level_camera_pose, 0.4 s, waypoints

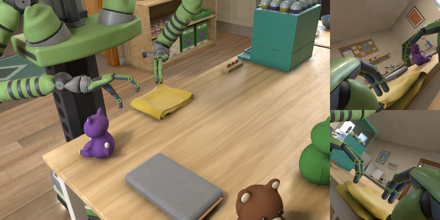R -182 586 1058, 71 70 -2, 70 -71 -2, 90, tips 15 -12 143, 23 93 144, 6 93 144. L -61 594 1175, 0 71 -71, 0 71 71, 77, tips 15 5 144, 23 -86 144, 6 -87 144. Camera 613, -3 53 85, 100 6 0
R455646515571570498570429498090t500500500i500500500m500500500 L485649544500571429500571571077t500500500i500500500m500500500

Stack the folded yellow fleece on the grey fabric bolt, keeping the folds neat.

R464649509571570501570429501090m499501500 L487649533503570429496571570085t501505499i500496500m500495500
